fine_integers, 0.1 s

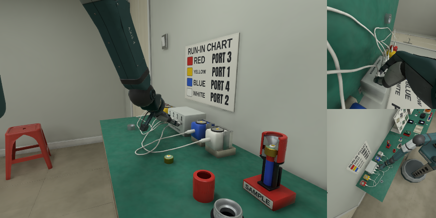R 270 706 856, 70 43 -57, -56 83 -5, 5, tips 16 32 125, 16 58 125, 7 45 62. Base. Camera 354 19 1060, -18 96 -21, 98 18 -1
26995,70573,85647,-6714,20893,2795,483,1558,3162,12459,1583,5774,12523,692,4516,6193,0,0,0

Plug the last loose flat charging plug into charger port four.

27458,70787,85725,-6689,20880,2794,0,1747,4826,11937,1821,4088,11915,688,4519,6187,-1,1,-1
